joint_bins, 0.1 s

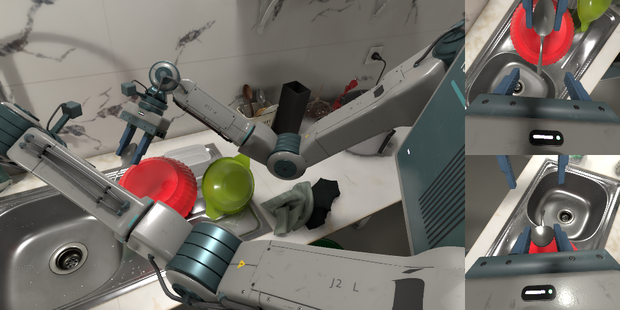R joints 36 -2 80 -139 99 -61, 701 -78 1031, 17 68 -71, 97 -25 0, 40. L joints 52 -11 57 22 -111 92, 723 23 1044, -12 -45 -89, -97 26 0, 81. Torso joints 860. Camera 344 347 1523, 17 -72 -67, -95 -31 9

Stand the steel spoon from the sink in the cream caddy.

128 128 128 128 128 128 81 128 133 128 131 127 125 209 128
